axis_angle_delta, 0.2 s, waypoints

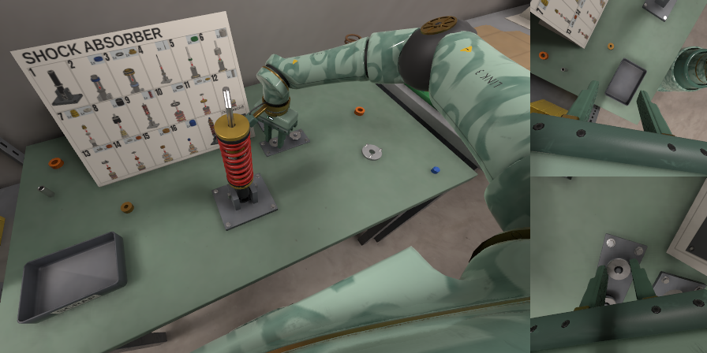R 580 -235 26, -1 0 -100, 86 52 -1, 33. L 454 327 364, 11 -33 -94, -96 -29 -1, 56. Camera 162 -27 544, 50 -21 -84, -39 -92 0

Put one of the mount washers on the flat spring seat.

right position: -0.1 0.1 2.0; rotation: 0.63 0.75 -0.20 0.4; gripper: 0.0
left position: 0.0 0.0 0.0; rotation: 0.45 0.10 -0.89 0.4; gripper: 5.6
